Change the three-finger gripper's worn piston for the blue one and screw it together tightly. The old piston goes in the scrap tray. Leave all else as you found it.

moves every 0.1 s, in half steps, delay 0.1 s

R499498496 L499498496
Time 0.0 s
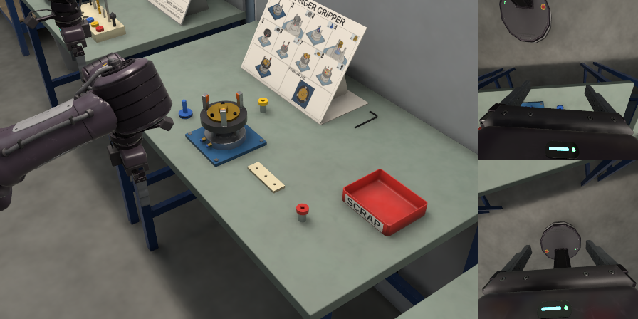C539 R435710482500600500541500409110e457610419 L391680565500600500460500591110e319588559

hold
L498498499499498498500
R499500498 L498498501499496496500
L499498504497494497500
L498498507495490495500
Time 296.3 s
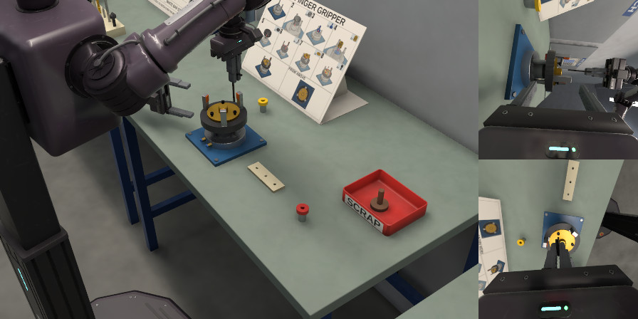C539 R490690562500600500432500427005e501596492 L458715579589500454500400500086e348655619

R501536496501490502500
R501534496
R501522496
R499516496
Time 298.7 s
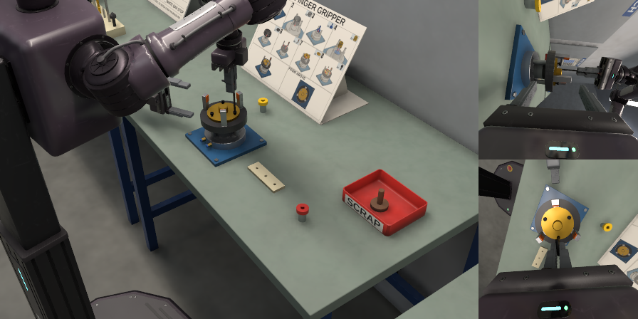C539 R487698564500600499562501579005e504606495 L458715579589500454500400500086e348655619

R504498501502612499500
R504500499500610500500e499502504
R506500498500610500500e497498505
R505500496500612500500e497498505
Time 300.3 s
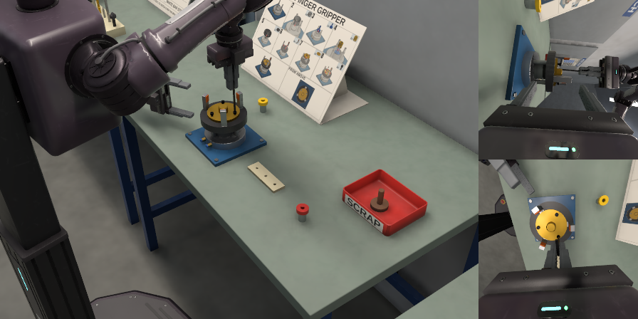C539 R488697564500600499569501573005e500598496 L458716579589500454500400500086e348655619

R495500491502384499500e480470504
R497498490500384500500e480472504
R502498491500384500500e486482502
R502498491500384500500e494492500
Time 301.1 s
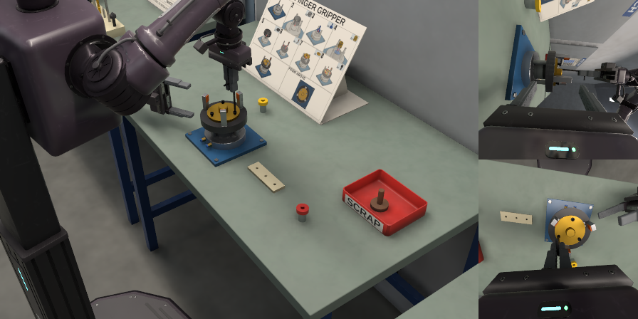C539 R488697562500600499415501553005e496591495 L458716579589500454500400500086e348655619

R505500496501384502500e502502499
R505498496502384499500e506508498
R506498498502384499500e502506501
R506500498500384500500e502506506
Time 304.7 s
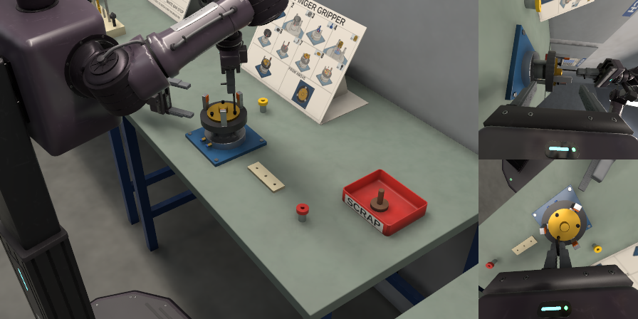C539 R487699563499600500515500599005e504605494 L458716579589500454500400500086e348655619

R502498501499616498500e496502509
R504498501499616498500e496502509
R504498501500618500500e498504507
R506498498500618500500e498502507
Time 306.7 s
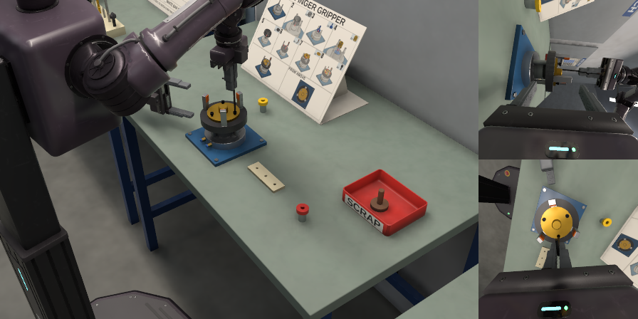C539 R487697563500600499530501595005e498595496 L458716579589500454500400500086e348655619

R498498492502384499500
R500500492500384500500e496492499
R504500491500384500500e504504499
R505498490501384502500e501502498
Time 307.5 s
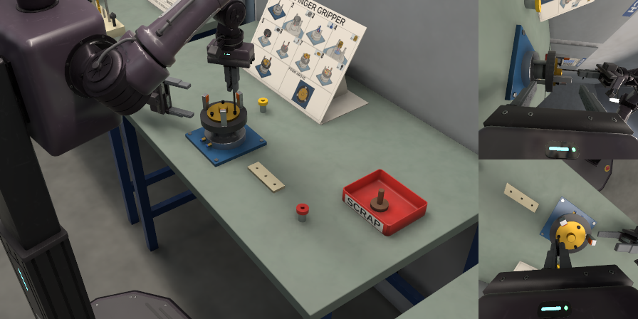C539 R488697561500600500401500511005e497591494 L458716579589500454500400500086e348655619

R508500498500384500500
R506500500501384502500e501504504
R504498501500384500500e507514504
R504498501500384500500e507514504
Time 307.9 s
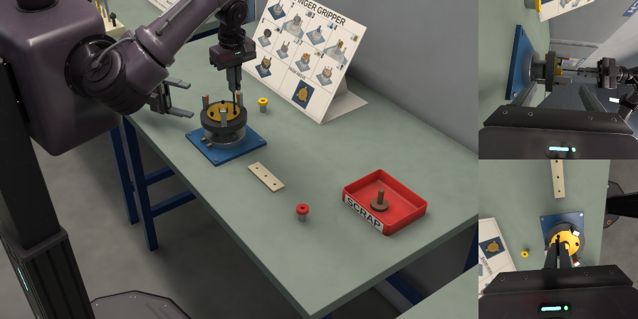C539 R490697562500600500428500430005e497592494 L458716579589500454500400500086e348655619

R502498501500384500500e500506506
R501500502500392500500e498502509
R500500500500432500500
R499502498500476500500
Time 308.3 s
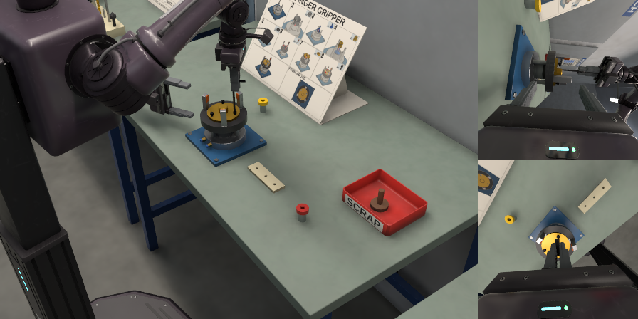C539 R490697563500600500493499400005e497592495 L458716579589500454500400500086e348655619

R501506498
R501510498
R499506496
hold
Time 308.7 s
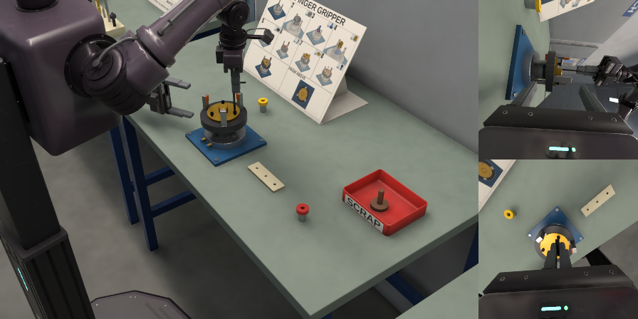C539 R490699563500600499495499400005e497593496 L458716579589500454500400500086e348655619

hold
R498498494500548500500
R497498490500598500500
R497498490501614502500
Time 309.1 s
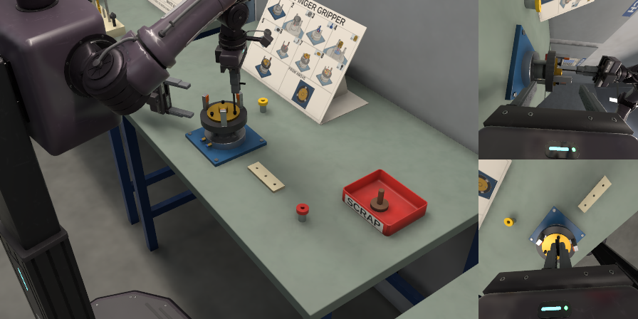C539 R490699562501600499459500409005e499595495 L458716579589500454500400500086e348655619

R495498491501616502500
R494498493500616500500
R494498493500616500500
R493498496500616500500e510524499
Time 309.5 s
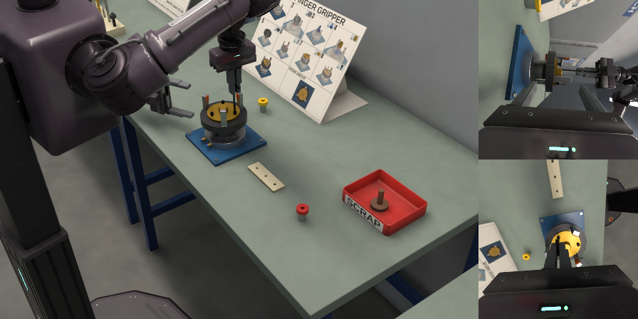C539 R489699561500600500404500473005e504602493 L458716579589500454500400500086e348655619

R493498496500616500500
R493498498500616500500e507520504
R494498500501616502500e500504506
R494498502500616500500e498500507
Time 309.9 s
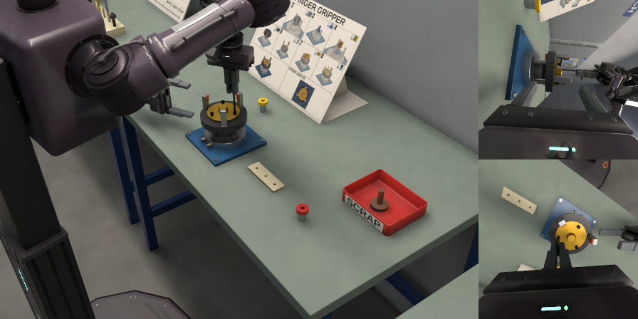C539 R488699562499600500418500558005e505605493 L458716579589500454500400500086e348655619

R494498502500616500500e495498510
R497498503500616500500
R499498502500616500500e496502509
R501498502500616500500e496502509
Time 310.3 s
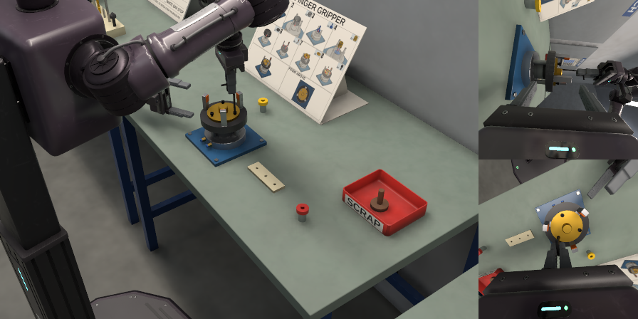C539 R487699563499600500493500600005e505605494 L458716579589500454500400500086e348655619

R501498502500616500500e495498510
R502498501499618498500e496502509
R502498501499616498500e495498510
R504498501500616500500e498502507
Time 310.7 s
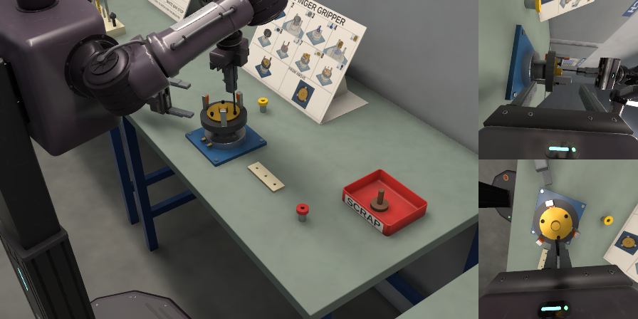C539 R488699564500600500579500561005e504605495 L458716579589500454500400500086e348655619

R506498498500618500500e498502507
R506498498500616500500e499504504
R507498496498616501500e497500505
R507498494498616501500e499502504
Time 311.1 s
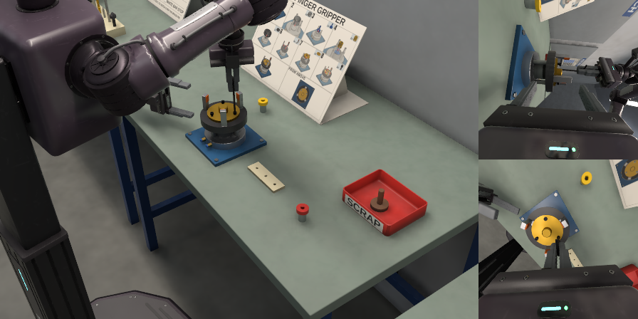C539 R489699565499600500599501488005e504605495 L458716579589500454500400500086e348655619

R504498493500608500500e504510501
R502492493500568500500
R501486496500516500500
R497488497500454500500
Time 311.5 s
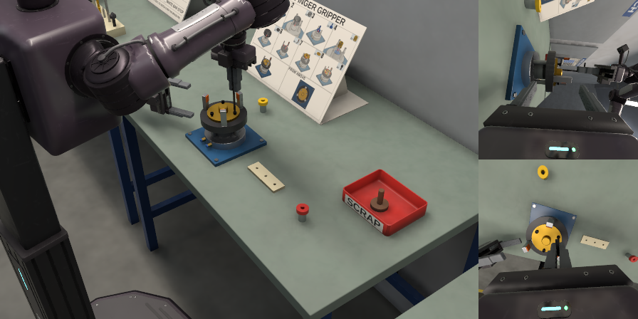C539 R490697564499600500581500441005e505606494 L458716579589500454500400500086e348655619

R494494500500406500500
R492498500500388500500e482474511
R493500498500386500500e484476509
R495498495502384499500
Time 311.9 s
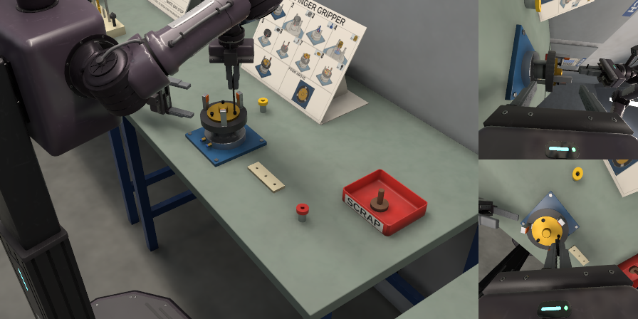C539 R488697564500600499599501515005e502601495 L458716579589500454500400500086e348655619

R495498495502384499500
R493500491500384500500
R495498491500384500500
R498498492502386499500e482472503
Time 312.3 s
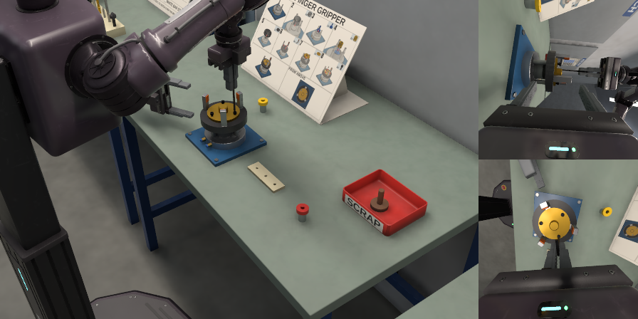C539 R487697564500600500551501586005e500597495 L458716579589500454500400500086e348655619

R498498492502384499500e478468504
R499498490500384500500
R501498489500384500500e494492500
R502500491500384500500e503502497
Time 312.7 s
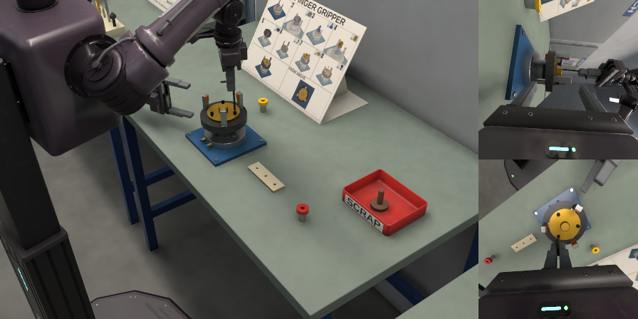C539 R487697562500600500466500594005e496591495 L458716579589500454500400500086e348655619

R504500493500384500500e502500499
R506498492500384500500e502500499
R505498495501384502500e499498498
R505498495501384502500e500502500
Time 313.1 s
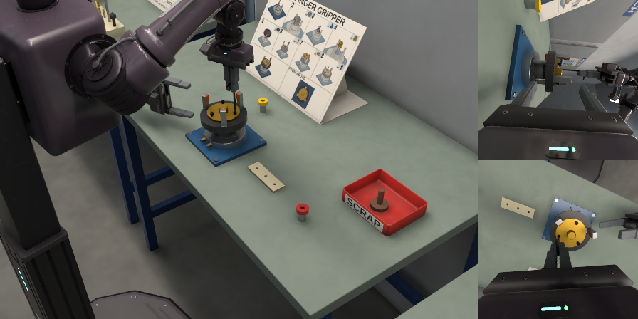C539 R488697561500600499406500533005e497591494 L458716579589500454500400500086e348655619

R505498496502384499500e501502502
R506500498502384499500e499502504
R506500498500384500500e504508505
R506498500500384500500e505512505
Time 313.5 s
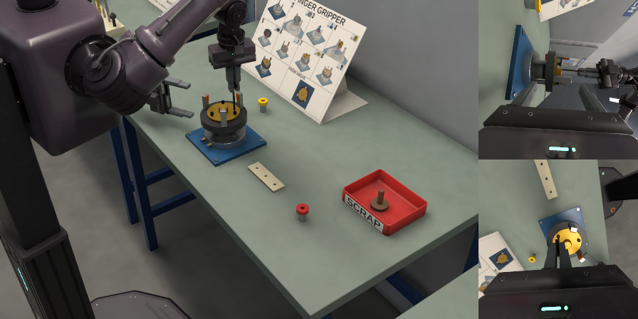C539 R489697561500600500415500448005e497591494 L458716579589500454500400500086e348655619

R504498501500384500500e505512505
R502498501500382500500
R501498504500392500500
R501500502500432500500
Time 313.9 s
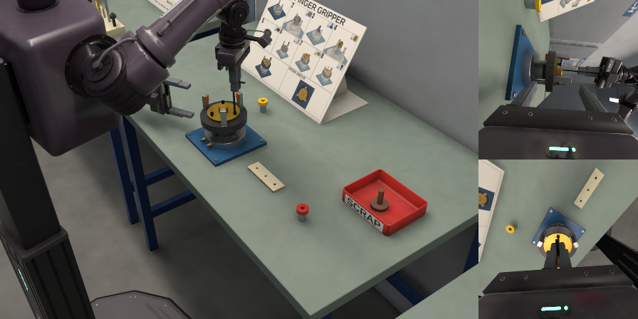C539 R490697563500600500484500401005e496591495 L458716579589500454500400500086e348655619

R499504498
R501506496
R501508496
R501506496
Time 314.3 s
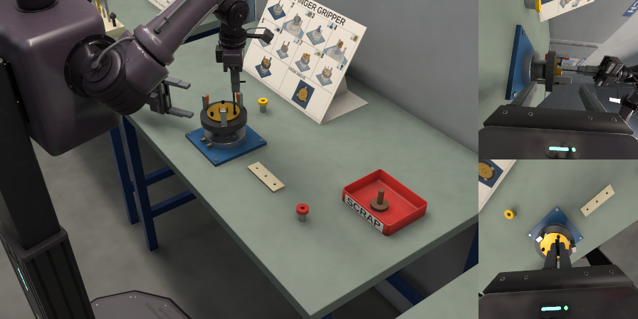C539 R490698563500600500494500400005e495591496 L458716579589500454500400500086e348655619

R499502496
R499500496500498500500
hold
hold
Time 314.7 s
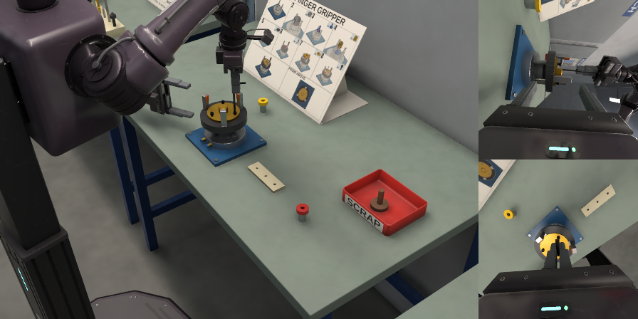C539 R490699563500600500495500400005e495591496 L458716579589500454500400500086e348655619

R498498494500550500500e521526494
R497498490500598500500
R497500490501614502500
R495500491501616502500
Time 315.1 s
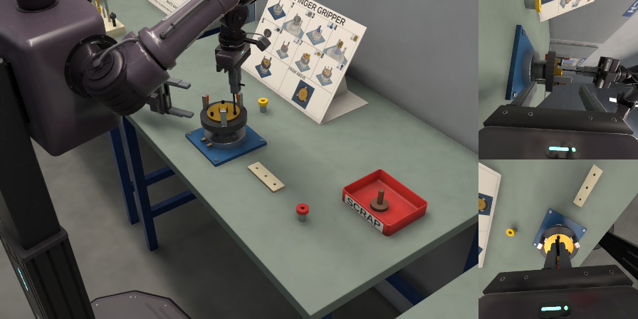C539 R490699562500600500441500419005e500597494 L458716579589500454500400500086e348655619

R493500491500616500500
R494500493500616500500
R493500496500618500500e509520502
R493500498500616500500
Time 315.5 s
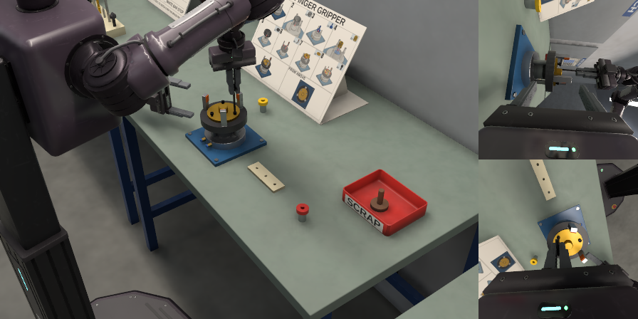C539 R489699561500600500400500495005e504602493 L458716579589500454500400500086e348655619

R493500498500616500500
R494500500500616500500e505516505
R496500501500616500500e502508506
R496500501500616500500e496498507
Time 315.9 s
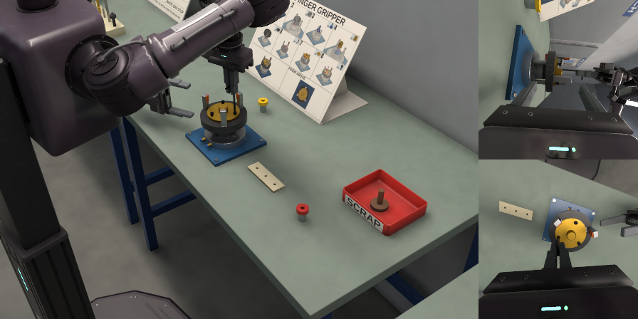C539 R487699562500600500433500574005e505606493 L458716579589500454500400500086e348655619

R497500503500618500500e496500509
R499500502500616500500e495498510
R501500502500616500500e496502509
R501500502500616500500e496500509
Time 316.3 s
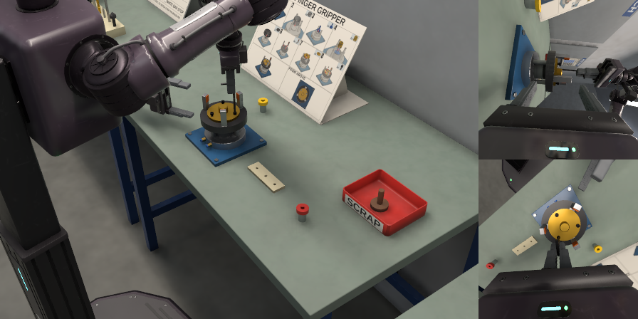C539 R487699563499600500515500599005e504605494 L458716579589500454500400500086e348655619

R502500501499616498500
R502500501499616498500e496502509
R506498500500616500500e496500507
R506498498500616500500e495496505
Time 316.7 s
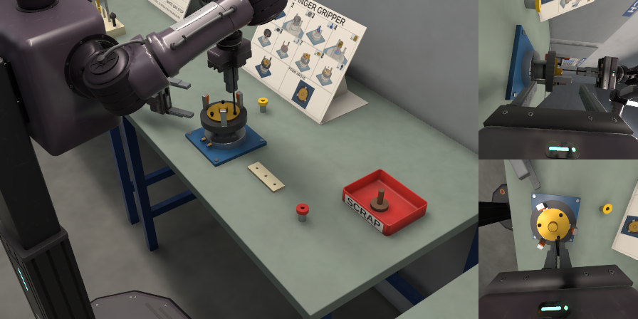C539 R488699564500600500586500551005e504605495 L458716579589500454500400500086e348655619

R506498498500618500500
R507498496500616500500e497500505
R507498494498616501500e497498505
R505498495498608499500e503510503
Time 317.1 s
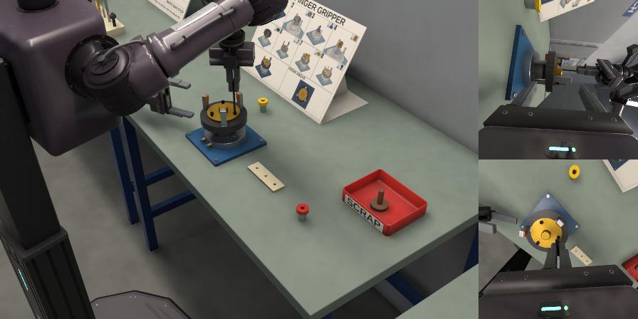C539 R489699564499600500594501466005e504606495 L458716579589500454500400500086e348655619

R503492495499566498500
R501486496500516500500
R497488497500456500500
R493494498500406500500e488480508
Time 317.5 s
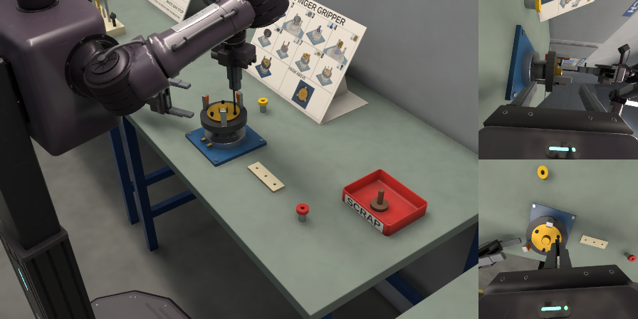C539 R490697564500600500588500452005e504606495 L458716579589500454500400500086e348655619

R493498498500386500500
R493498498501384502500
R493500498501386502500
R495500495502384499500
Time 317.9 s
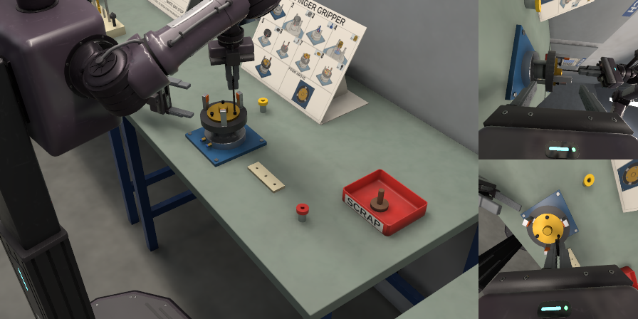C539 R488697564499600499593501536005e502601496 L458716579589500454500400500086e348655619

R496498493502384499500e485474504
R495498491500384500500e482470503
R495498491500384500500e484474502
R497498490500384500500e484476502
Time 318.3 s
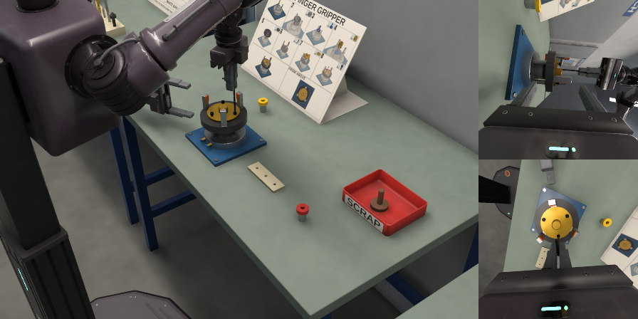C539 R487697563500600499531501595005e499595496 L458716579589500454500400500086e348655619

R500498492502384499500e482474503
R502498491502384501500e492488500
R501498489500384500500e501500498
R504500491500384500500e502502499
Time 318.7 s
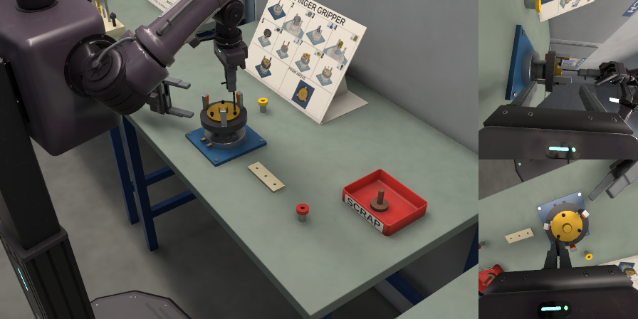C539 R487697562500600500446500584005e497592495 L458716579589500454500400500086e348655619

R504500493500384500500e502504499
R505498495500384500500
R505498496500384500500e499500502
R505498496501384502500e504504501
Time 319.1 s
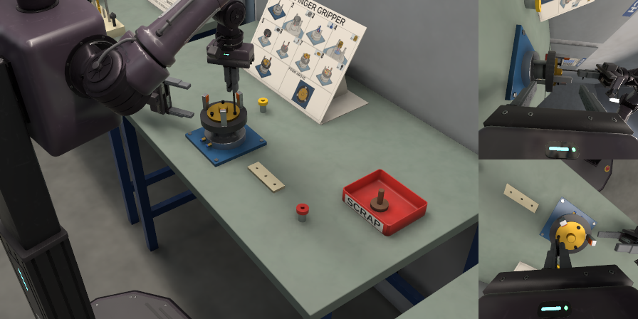C539 R488697561500600500401500511005e496591495 L458716579589500454500400500086e348655619

R508500498501384502500e503506503
R508500500502384499500e503506503
R504500499502384499500e505510503
R502498501500384500500e505512505
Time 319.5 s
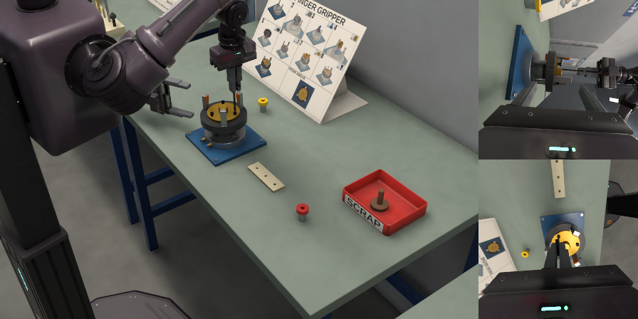C539 R490697562500600500428500430005e497592494 L458716579589500454500400500086e348655619

R502498501500384500500
R501498502500392500500
R501500502500432500500
R499502498500476500500
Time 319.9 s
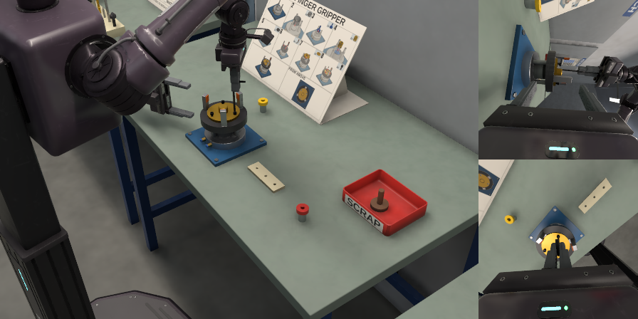C539 R490697563500600500493500400005e495590496 L458716579589500454500400500086e348655619

R501506496
R501508496
R501506496
hold
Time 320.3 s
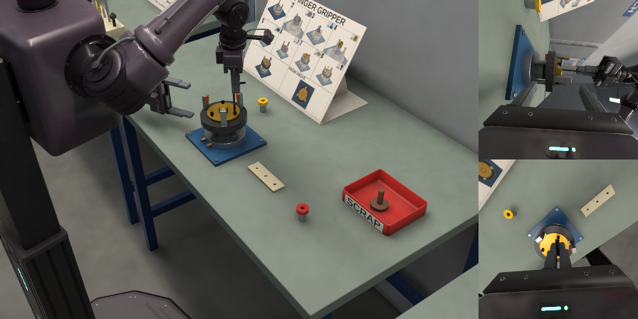C539 R490699563500600500495500400005e496591496 L458716579589500454500400500086e348655619

R499500496
hold
R499498496500508500500
R498498494500548500500
R498498492500592500500
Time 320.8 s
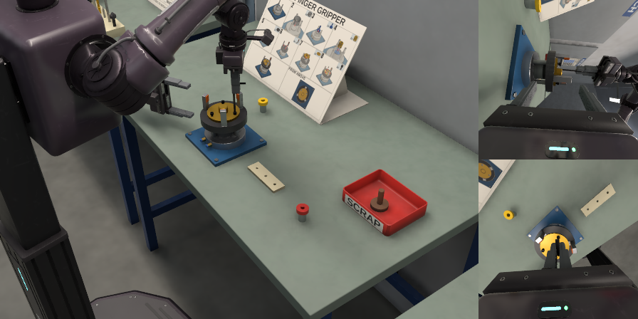C539 R490699563500600500487500401005e497592496 L458716579589500454500400500086e348655619

R497498490501612502500
R495498491501616502500
R494498493500616500500
R494498493500614500500
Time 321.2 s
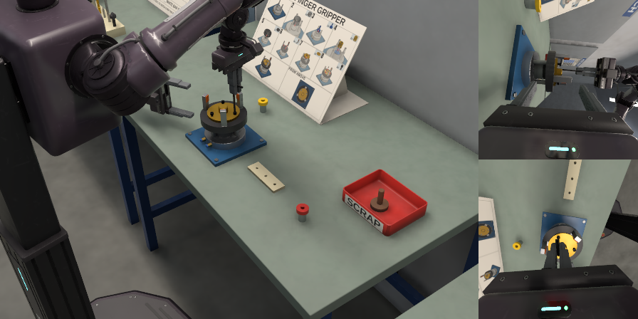C539 R490699562500600500418500443005e502599494 L458716579589500454500400500086e348655619

R493498496500616500500
R493498496500616500500e509524504
R493498498501616502500
R494498500501616502500
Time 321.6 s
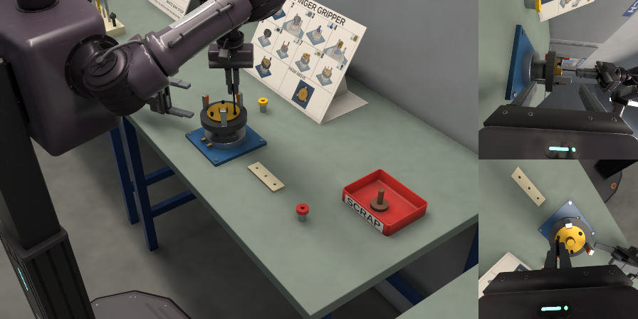C539 R488699561500600500404500527005e505604493 L458716579589500454500400500086e348655619

R494498502500616500500e498504509
R496500501500616500500
R496500501500616500500e496500509
R499500502500616500500e495498510
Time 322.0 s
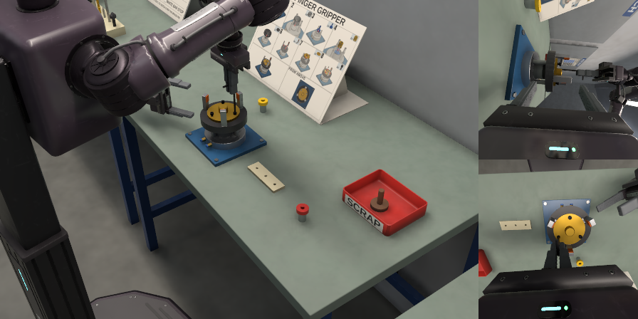C539 R487699562500600500461500592005e505605494 L458716579589500454500400500086e348655619

R499500504500616500500e493498512
R501500502500616500500e497504511
R502498501500616500500e496500509
R504498501500616500500e496502509
